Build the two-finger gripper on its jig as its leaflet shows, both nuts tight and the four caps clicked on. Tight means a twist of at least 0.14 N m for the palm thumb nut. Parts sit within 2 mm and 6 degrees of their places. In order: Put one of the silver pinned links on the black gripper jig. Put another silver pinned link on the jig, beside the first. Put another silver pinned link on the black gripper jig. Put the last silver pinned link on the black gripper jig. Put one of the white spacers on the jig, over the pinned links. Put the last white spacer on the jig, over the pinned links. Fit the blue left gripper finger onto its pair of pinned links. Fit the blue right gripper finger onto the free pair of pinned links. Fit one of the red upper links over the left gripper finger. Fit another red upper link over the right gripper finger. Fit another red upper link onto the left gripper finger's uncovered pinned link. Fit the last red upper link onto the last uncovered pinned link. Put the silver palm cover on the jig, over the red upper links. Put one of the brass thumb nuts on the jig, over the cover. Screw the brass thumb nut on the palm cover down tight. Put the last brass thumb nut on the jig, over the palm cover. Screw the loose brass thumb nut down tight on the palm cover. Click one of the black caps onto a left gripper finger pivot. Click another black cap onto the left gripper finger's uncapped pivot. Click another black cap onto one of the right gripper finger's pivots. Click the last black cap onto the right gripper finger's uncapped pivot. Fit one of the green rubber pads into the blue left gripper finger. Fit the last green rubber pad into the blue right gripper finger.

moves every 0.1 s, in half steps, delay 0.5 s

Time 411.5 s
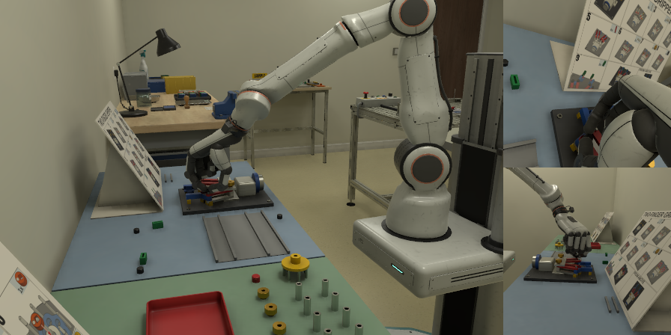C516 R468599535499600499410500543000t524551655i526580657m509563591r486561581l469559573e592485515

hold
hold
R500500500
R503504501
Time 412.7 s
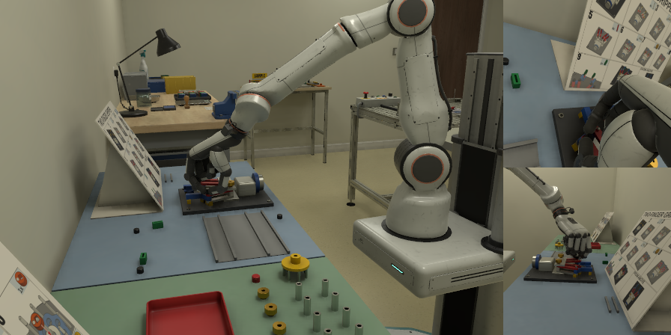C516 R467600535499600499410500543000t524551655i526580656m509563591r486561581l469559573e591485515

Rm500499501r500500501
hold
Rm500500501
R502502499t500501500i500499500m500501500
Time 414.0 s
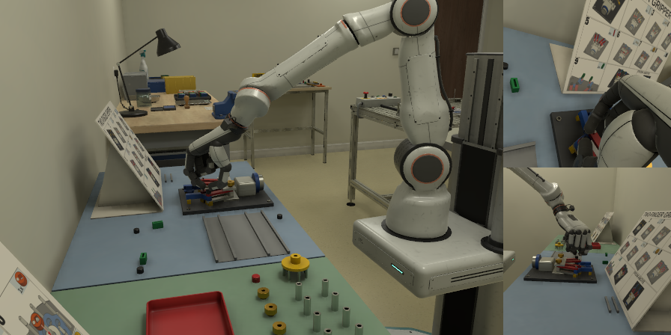C516 R467596535499600499410499543003t525549655i526581656m509564590r486560581l468560574e592485515

Rm500500503r500500503
Rr500500502l501500502 B497507500
Rm500500503l501499502 B491518500
Rm500500502 B484531500
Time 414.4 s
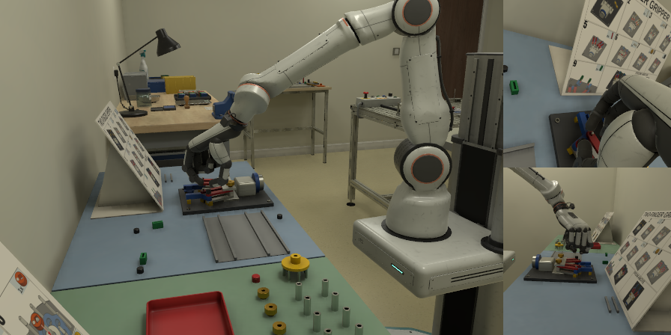C516 R467595535499600499410500543007t524546655i525587656m509563600r486557591l469556581e593485515

Rm500500502 B479541500
B476548499
Rm500500501 B474551499
B474552500
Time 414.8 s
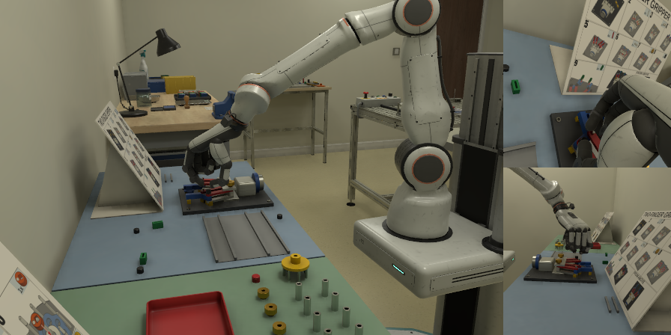C516 R468595534500600499409500543007t524546655i525587656m509562603r486557594l470556583e594485514

B476549500
B479543499
B483534499
B489522500
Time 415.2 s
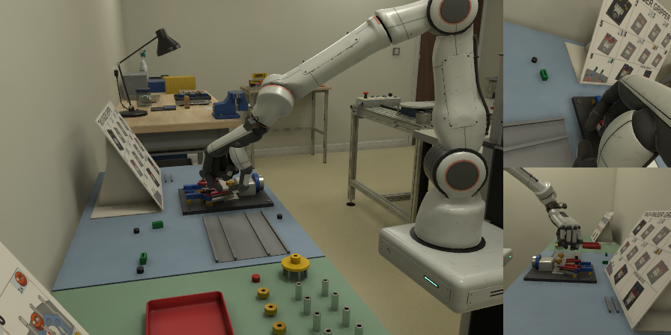C516 R486595517499600499410500543007t524546655i525587656m509562605r486557594l470555585e612485496

B495510500
hold
hold
hold
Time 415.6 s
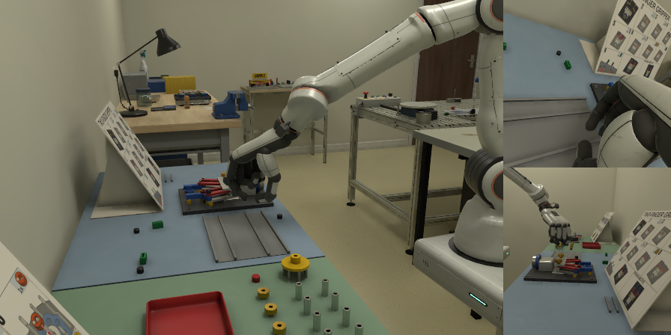C516 R502594502499600500410499543007t524546655i525587656m509562605r486557594l470555585e628485482

hold
R507500507500510500500t500498499i500502500
R514502515500522500500
R523504525500536500500
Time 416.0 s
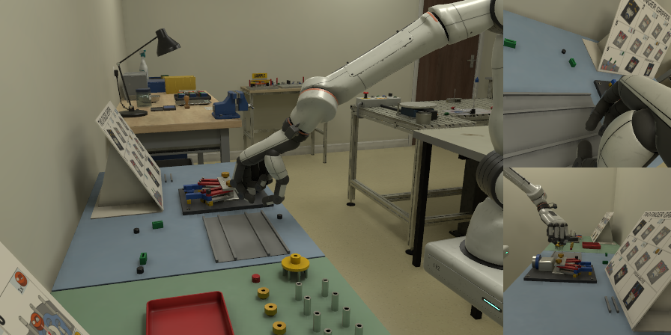C516 R503595500499600499410499543007t524546655i525587656m509562605r486557594l470555585e630485480

R530506536502548499500
R534510542502556499500
R537512543502560499500
R537514540502560496500
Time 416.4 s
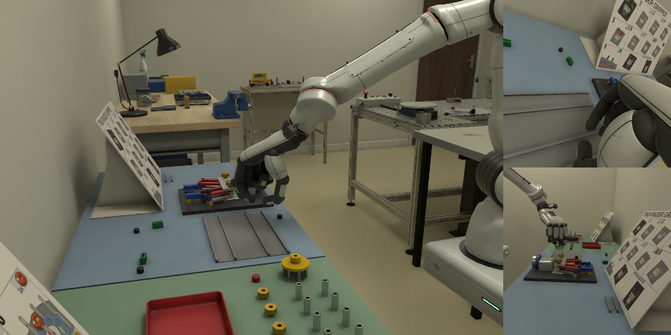C516 R504595501499600499412500548008t524545655i525588656m509562605r486557594l470555585e630485480

R537514536502558496500
R529516527502544496500
R521520518502530496500
R511518510501516497500
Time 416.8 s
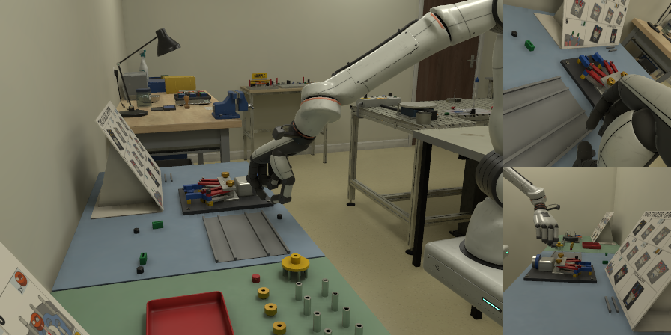C516 R512597509499600499436500577010t524544654i525589657m509562605r486557594l470555585e630484479

R503512505501506497500
R502506503
hold
hold
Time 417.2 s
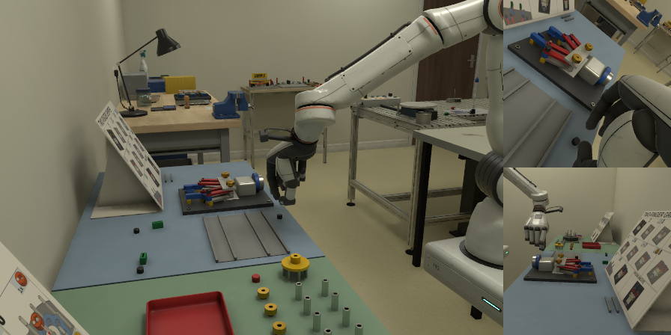C516 R519600516499600499469500595010t524544654i525589657m509562605r486557594l470555585e626485479

hold
R497512499
R493526500
R492536503501500502500
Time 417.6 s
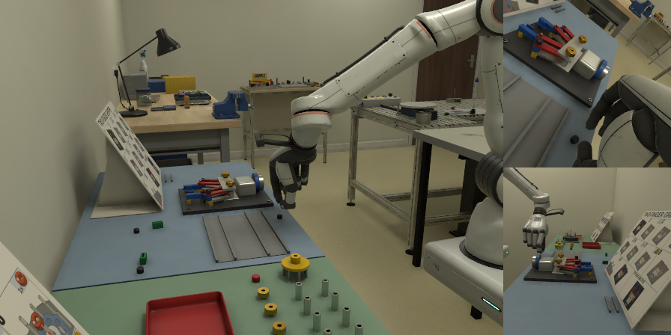C516 R520603517501600500474500597010t524544654i525589657m509562605r486557594l470555585e623486479

R495534503
R499528503
R500516500
R502506499
hold
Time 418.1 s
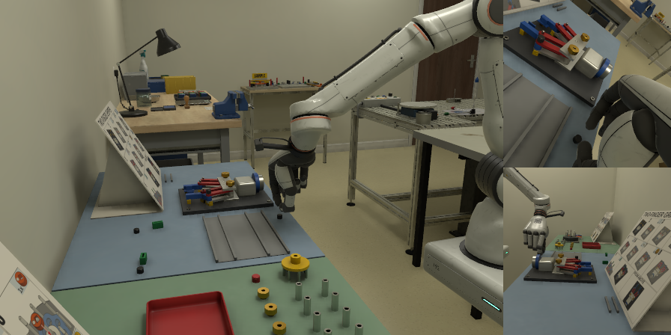C516 R519606517501600500474500596010t524544654i525589657m509562605r486557594l470555585e620486480

hold
Rt500506500i500496500
hold
Ri500496500
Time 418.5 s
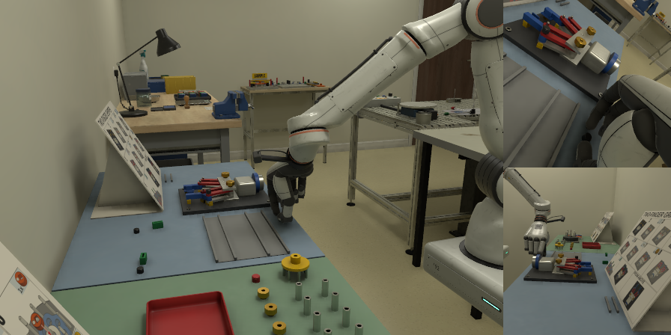C516 R518612518500600500474500596010t524544654i525589656m509562605r486557594l470555585e616487480

Ri500496500
Rt500501500i501496500
Rt500502500i501496500
Rt500503500i501496500
Rt500501499i500499499r500500499l500500499
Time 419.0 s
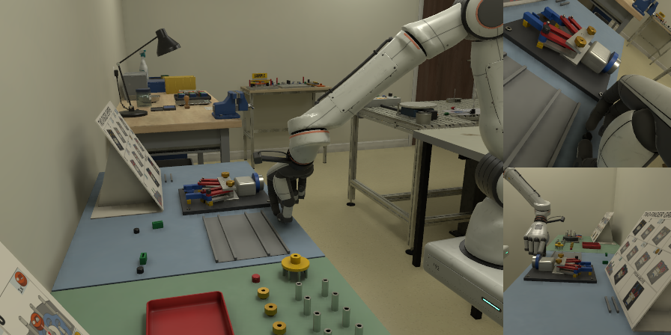C516 R518612518500600500474500596005t524548654i525587656m509562605r486557594l470555585e616487480

Rt500504498i500496498m500500496r500500496l500501497
Rt501506496i501494496l501501496
R500496500t501506497i501494497m500500495r500500496l501501496
R500488500t501507497i501493497m500500495r500500496l501501496
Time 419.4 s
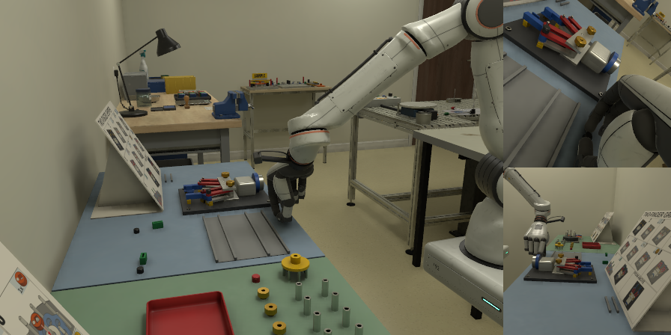C516 R518612518500600500474500596001t524550654i526583656m509562605r486557594l470555585e616487480

R497476502500498500500r500500496
R493464504500494500500m500500496r500501496l500501497
R476462511500482500500m500500496r500501496l500501497
R450466522500468500500
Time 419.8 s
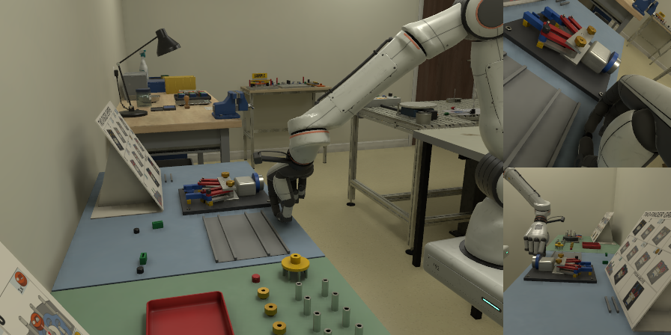C516 R518612517500600500474500596000t524551654i526581656m509562602r486557591l470556582e616487480

R434474530500458500500m500500496r500501496l500501497
R424478534498450501500m500500496l500501497
R423480535499448503500
R426482533499452503500t501507497m500501497r499502498l500501498
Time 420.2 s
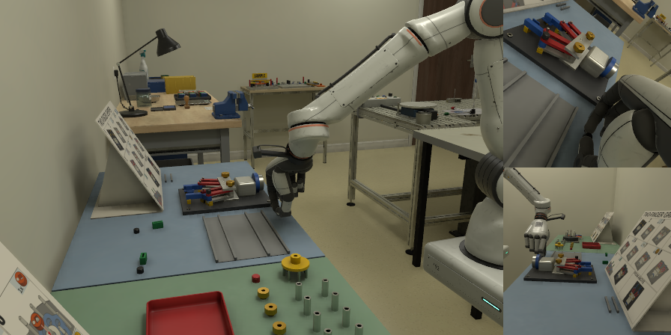C516 R517606518500600500470500595000t524552654i526581656m509562596r486557586l470557577e619487480

R432484531499456506500
R438484530499460506500
R443486529499464506500m500501500r500502499
R443486527499464506500
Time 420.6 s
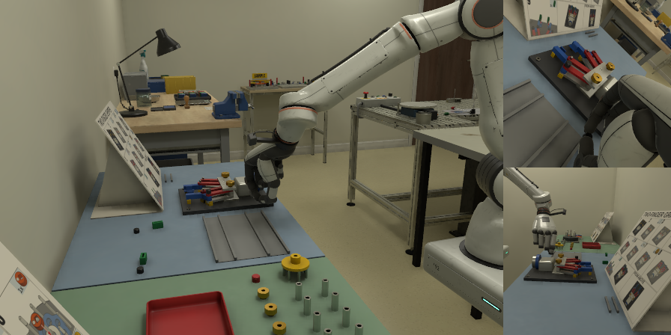C516 R503602524501600500444501583000t524552654i526581656m509562592r486558582l469559574e616488483

R442486528500464504500
R442486528499464503500
R445488526498468504500
R447490524498472504500
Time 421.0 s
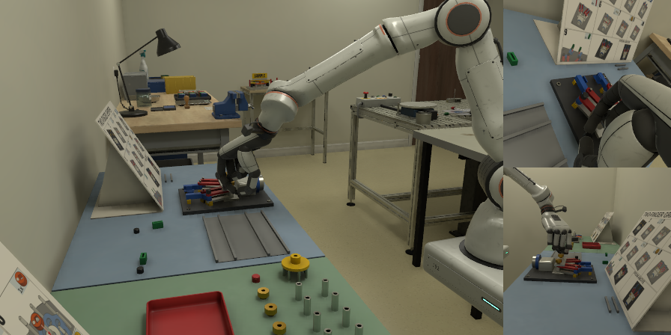C516 R487599530502600500419502559000t524552654i526581656m509563589r486560580l469560572e608491488

R457496518498478504500
R470504509498488504500
R484508505499494503500
R495510503
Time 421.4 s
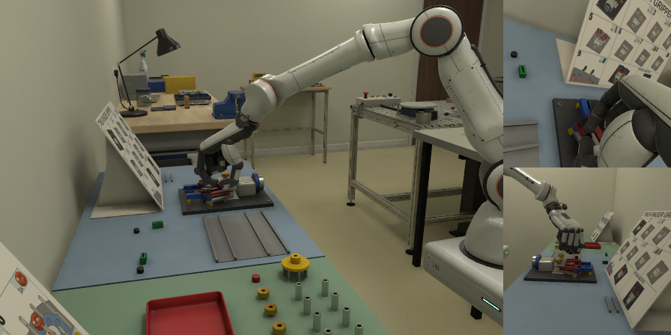C516 R472596537501600500405501531000t524552654i526581656m509564589r486561579l469560572e596499497

R500506500
R502500499
hold
hold
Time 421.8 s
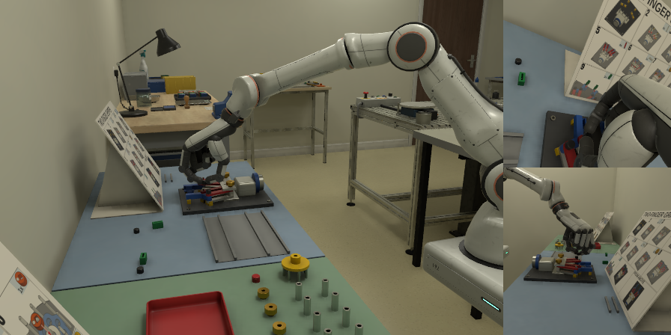C516 R464595540501600499402501518000t524552654i526581656m509564589r486561579l469560572e590504500

hold
hold
hold
R503496498
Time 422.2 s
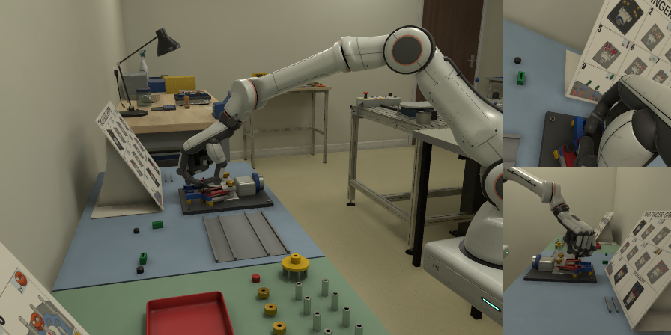C516 R463597541500600499401500517000t524552654i526581656m509564589r486561579l469560572e589505501

hold
hold
hold
R504502502
R504506507
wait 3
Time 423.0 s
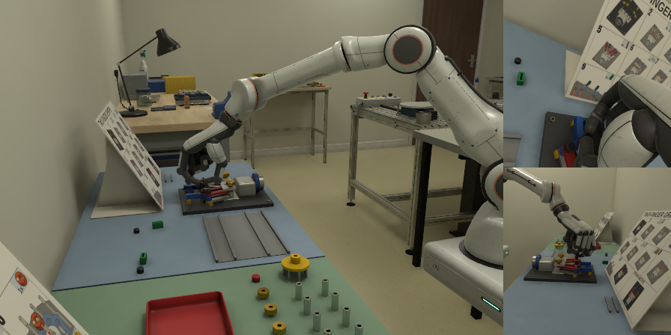C516 R463597541500600499401500517000t524552654i526581656m509564589r486561579l469560572e589504501

hold
R502498496
R502500496
R501502497
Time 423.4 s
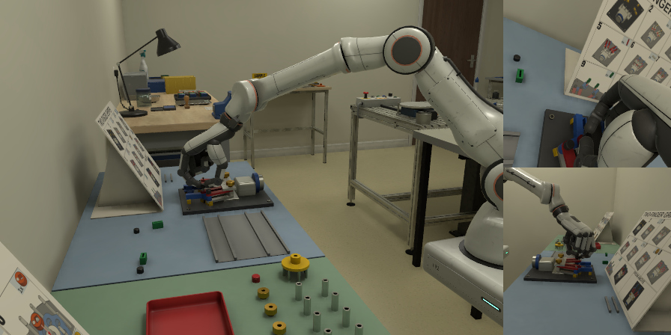C516 R463598542500600499401500517000t524552654i526581656m509564589r486561579l469560572e589505502

R500502500
R503500501
R506498501
R506498498
R505498497
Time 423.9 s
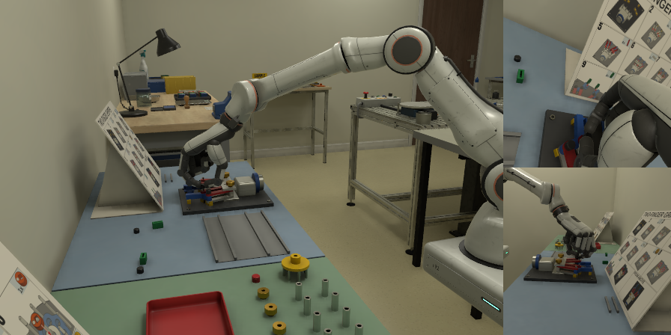C516 R463599541500600499401500517000t524552654i526581656m509564589r486561579l469560572e589505501

R502498496
R499500498
hold
R504502500
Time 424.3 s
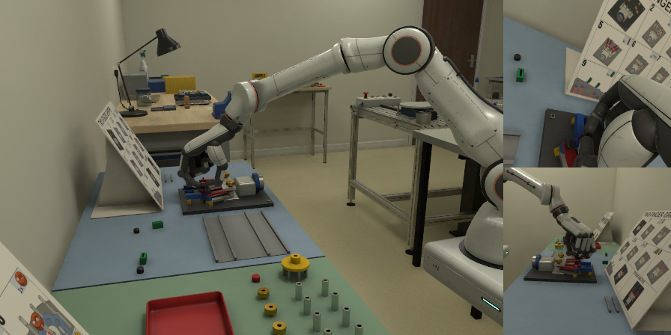C516 R463599541500600499401500517000t524552654i526581656m509564589r486561579l469560572e589505501

hold
hold
hold
R503498501
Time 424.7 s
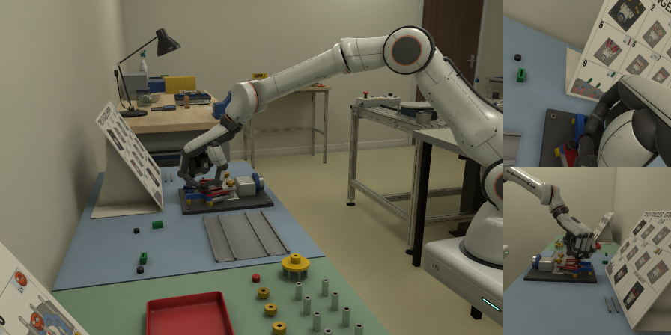C516 R463599541500600499401500517000t524552654i526581656m509564589r486561579l469560572e589505501

R502500499
R502504499
hold
hold
R503494498
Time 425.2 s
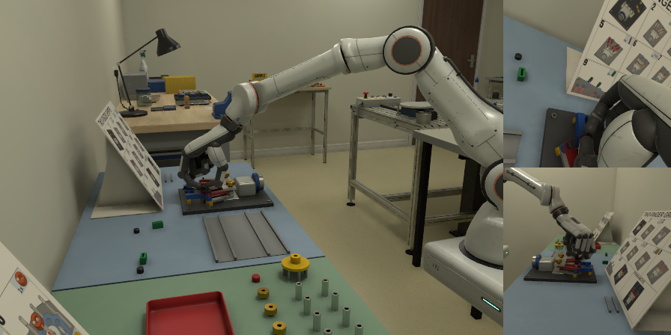C516 R463600541500600499401500517000t525552654i526581656m509564589r486561579l469560572e589505501

R502490499
R502486499
hold
hold
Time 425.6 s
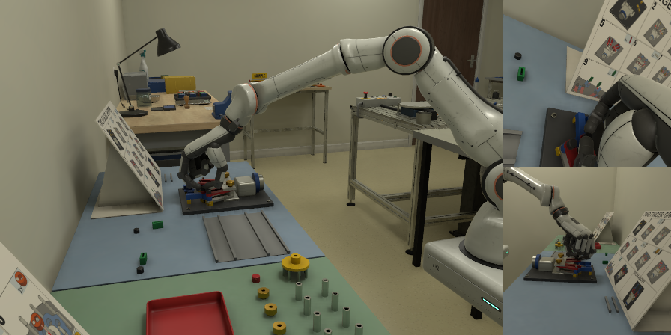C516 R463600541500600499401500517000t524552654i526581656m509564589r486561579l469560572e589505502

hold
R502498499t501504499i501496498
Rt500501500i500500501
R502484499t500499500i500501500
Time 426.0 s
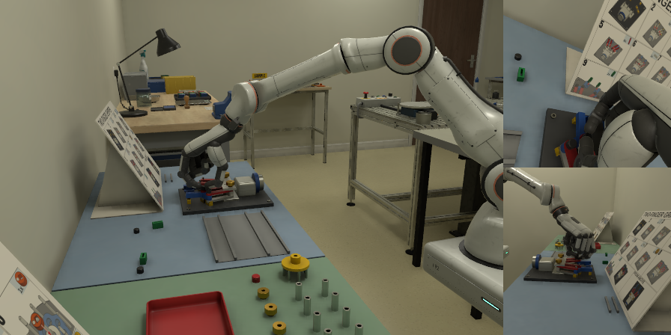C516 R463599541500600499401500517000t524552654i526581656m509564589r486561579l469560572e589505501

R500466496t500498500i500502500
R482462476500502500500t500496500i500504499m500500501r500500501l500500501
R460472452500504500500t500496500i499505500m500499507r500500504l500499502
R438492425502504499500t500497500m500497510r500499506l501497507
R426508414503504501500m500498511r500497510l502495507
